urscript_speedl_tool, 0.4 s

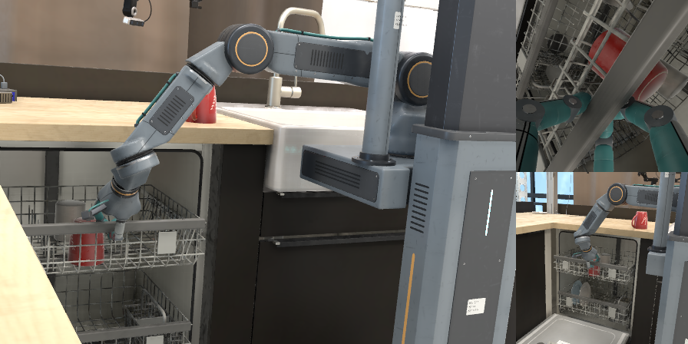R -302 411 1500, -29 75 60, -33 -66 67, 7, tips 0 -20 145, 5 5 142, -5 5 142. Camera 514, 1 17 99, 100 -8 0

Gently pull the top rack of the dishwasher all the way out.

speedl(in_tool([0.000, -0.159, -0.142, 0.00, 0.00, 0.00]), a=5)
rq_move(212)
set_thumb([0.000, 0.000, 0.000])
set_index([0.000, 0.000, 0.000])
set_middle([0.000, 0.000, 0.000])
